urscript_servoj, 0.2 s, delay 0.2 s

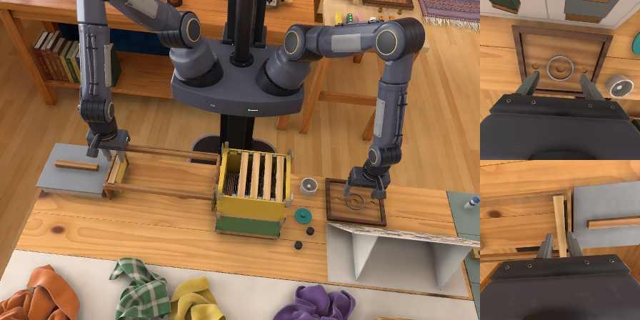R joints 20 33 -2 106 -30 37 1, 410 -351 133, 0 0 -100, 0 -100 0, 29. L joints 28 44 -11 98 -19 29 -20, 396 439 58, 0 0 -100, 0 -100 0, 82. Torso joints 568. Camera 1058 41 1122, -57 -1 -82, -9 99 6
servoj([0.3518, 0.5820, -0.0387, 1.8568, -0.5172, 0.6471, 0.0220]) # right
rq_move(188) # right
servoj([0.4923, 0.7607, -0.1914, 1.7136, -0.3309, 0.4997, -0.3413]) # left
rq_move(65) # left
set_torso([0.568])

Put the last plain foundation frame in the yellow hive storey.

servoj([0.3516, 0.6177, -0.0537, 1.8575, -0.5330, 0.6068, 0.0369]) # right
